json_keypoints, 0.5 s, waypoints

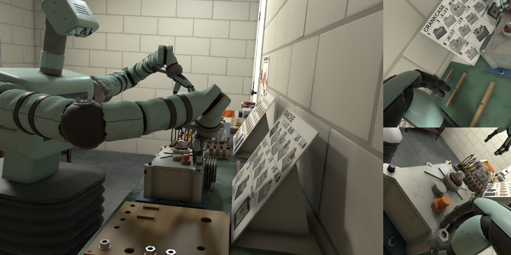R 529 -14 978, 0 -1 -100, -33 94 -1, 28, tips 12 19 105, 18 59 105, 3 60 105. L 365 361 1093, 1 0 -100, -98 19 -1, 66, tips 13 0 105, 20 -79 106, 5 -78 105. Camera 741 -872 1241, -26 95 -18, 96 28 6
{"right": {"points": [528.4, -13.7, 1098.2, 536.7, -37.0, 978.3, 520.6, 8.3, 978.0], "thumb": [12.1, 18.7, 104.6], "index": [17.9, 59.1, 105.2], "middle": [3.0, 59.7, 105.1]}, "left": {"points": [364.4, 361.0, 1212.8, 322.8, 369.2, 1092.6, 407.3, 352.5, 1093.0], "thumb": [12.8, 0.0, 104.7], "index": [19.9, -78.8, 105.7], "middle": [5.1, -78.5, 105.1]}}

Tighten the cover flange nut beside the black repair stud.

{"right": {"points": [527.8, -12.5, 1099.1, 544.0, -31.0, 979.2, 512.0, 5.2, 979.0], "thumb": [12.3, 19.4, 104.6], "index": [18.0, 59.4, 105.3], "middle": [3.0, 59.6, 105.1]}, "left": {"points": [364.0, 361.3, 1212.8, 322.3, 369.4, 1092.6, 406.9, 352.7, 1093.0], "thumb": [13.0, 0.5, 104.8], "index": [19.9, -78.9, 105.7], "middle": [5.9, -78.6, 105.2]}}
